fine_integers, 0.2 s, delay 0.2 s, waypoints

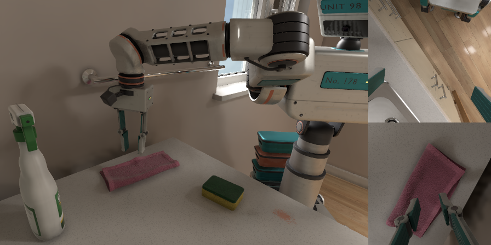R 328 -711 1004, -4 -2 -100, -19 -98 3, 36. L 488 -84 1083, 0 0 -100, 0 100 0, 144. Camera 882 -575 1309, -93 1 -38, -1 100 5
32771,-71092,100388,30999,-2932,-566,3639,48819,-8380,108342,-55,31415,-28,14399

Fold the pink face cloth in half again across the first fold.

35071,-73617,100278,31463,2442,-891,3641,48818,-8378,108344,-56,31418,-17,14400
